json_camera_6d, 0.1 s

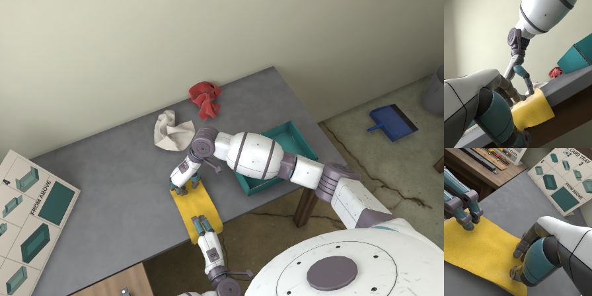R -125 151 1370, 10 49 87, -90 42 -14, 19, tips 22 39 154, 29 77 154, 6 78 154. L -67 296 1307, -31 -25 92, 30 89 35, 67, tips 21 -13 153, 30 -102 155, 6 -100 155. Base. Camera 2007, -4 -52 -85
{"right": {"position": [-0.125, 0.151, 1.370], "rotation": [0.432, 0.763, -0.480, -0.896, 0.422, -0.136], "gripper": 0.019, "thumb": [0.022, 0.039, 0.154], "index": [0.029, 0.077, 0.154], "middle": [0.006, 0.078, 0.154]}, "left": {"position": [-0.067, 0.296, 1.307], "rotation": [0.902, -0.384, 0.196, 0.303, 0.888, 0.345], "gripper": 0.067, "thumb": [0.021, -0.013, 0.153], "index": [0.030, -0.102, 0.155], "middle": [0.006, -0.100, 0.155]}, "base": [0.000, 0.000, 0.000]}

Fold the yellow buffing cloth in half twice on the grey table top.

{"right": {"position": [-0.125, 0.151, 1.372], "rotation": [0.432, 0.764, -0.480, -0.896, 0.423, -0.134], "gripper": 0.019, "thumb": [0.022, 0.039, 0.154], "index": [0.030, 0.078, 0.155], "middle": [0.006, 0.078, 0.155]}, "left": {"position": [-0.066, 0.300, 1.303], "rotation": [0.902, -0.384, 0.197, 0.303, 0.888, 0.345], "gripper": 0.057, "thumb": [0.021, -0.019, 0.153], "index": [0.030, -0.097, 0.155], "middle": [0.006, -0.095, 0.155]}, "base": [0.000, 0.000, 0.000]}
